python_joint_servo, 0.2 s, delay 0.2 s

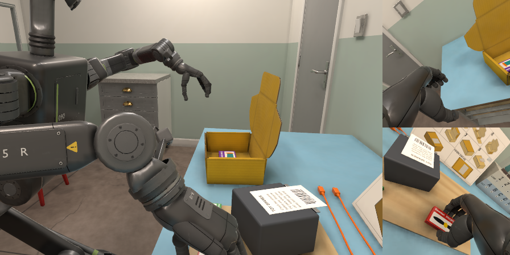R joints 92 82 -83 102 69 -58 34, 520 -463 49, 0 0 -100, 99 -15 0, 36, tips 16 21 124, 21 71 125, 4 72 125, -13 71 122, -28 69 109. L joints 131 76 -106 126 70 -67 64, 484 290 171, 16 -12 -98, -98 -11 -14, 70, tips 15 -4 125, 21 -89 126, 4 -89 125, -13 -90 121, -27 -90 109. Torso joints 182. Base. Camera 508 -766 356, -4 96 -29, 100 4 0
right.servo_j([1.608, 1.432, -1.453, 1.775, 1.209, -1.007, 0.596])
right.gripper.move(0.036)
right.move_thumb(0.016, 0.021, 0.124)
right.move_index(0.021, 0.071, 0.125)
right.move_middle(0.004, 0.072, 0.125)
right.move_ring(-0.013, 0.071, 0.122)
right.move_little(-0.028, 0.069, 0.109)
left.servo_j([2.286, 1.324, -1.843, 2.206, 1.219, -1.177, 1.116])
left.gripper.move(0.070)
left.move_thumb(0.015, -0.004, 0.125)
left.move_index(0.021, -0.089, 0.126)
left.move_middle(0.004, -0.089, 0.125)
left.move_ring(-0.013, -0.090, 0.121)
left.move_little(-0.027, -0.090, 0.109)
torso.move(0.182)
base.move(0.000, 0.000, 0.000)

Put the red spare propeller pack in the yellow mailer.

right.servo_j([1.820, 1.414, -1.425, 1.755, 1.316, -1.223, 0.520])
right.gripper.move(0.021)
right.move_thumb(0.016, 0.045, 0.117)
right.move_index(0.021, 0.057, 0.122)
right.move_middle(0.004, 0.064, 0.123)
right.move_ring(-0.013, 0.068, 0.121)
right.move_little(-0.028, 0.068, 0.109)
left.servo_j([2.289, 1.324, -1.841, 2.206, 1.222, -1.180, 1.115])
left.move_little(-0.028, -0.091, 0.109)
torso.move(0.181)
